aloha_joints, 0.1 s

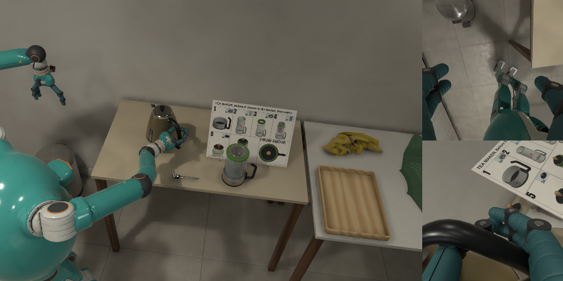R joints 81 21 -91 56 -20 -57 -107, 757 -51 179, 100 -1 1, 0 -74 -68, 0, tips 0 3 141, 12 3 144, -12 8 144. L joints 95 103 -66 115 -66 100 -26, 337 383 334, 0 0 -100, 45 -89 0, 111, tips 0 64 145, 12 -63 146, -12 -63 146. Torso joints 486. Base. Camera -155 -969 1469, 54 44 -72, 69 -72 7
[1.664, 1.797, -1.155, 2.008, -1.144, 1.750, -0.455, 0.88, 0.000, 0.064, 0.145, 0.012, -0.063, 0.146, -0.012, -0.063, 0.146, 1.409, 0.365, -1.593, 0.979, -0.342, -0.999, -1.871, 0.00, 0.000, 0.003, 0.141, 0.012, 0.003, 0.144, -0.012, 0.008, 0.144, 0.486, 0.000, 0.000, 0.000]

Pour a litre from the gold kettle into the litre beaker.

[1.659, 1.798, -1.158, 2.013, -1.145, 1.746, -0.455, 0.88, 0.000, 0.064, 0.145, 0.012, -0.064, 0.147, -0.012, -0.063, 0.146, 1.404, 0.373, -1.564, 0.995, -0.319, -0.991, -1.840, 0.00, 0.000, 0.022, 0.128, 0.012, -0.014, 0.134, -0.012, -0.010, 0.136, 0.487, 0.000, 0.000, 0.000]
